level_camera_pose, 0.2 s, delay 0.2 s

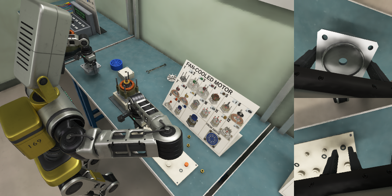R -44 812 547, 0 100 0, -64 -1 77, 25. L -379 799 1024, 0 100 -1, -68 0 73, 104. Base. Camera 863, 0 73 68, 100 0 0
R489703387500600500436499577025 L405700506500600499432500573104 B500500500

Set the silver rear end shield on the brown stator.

L419687494500600499432500574090
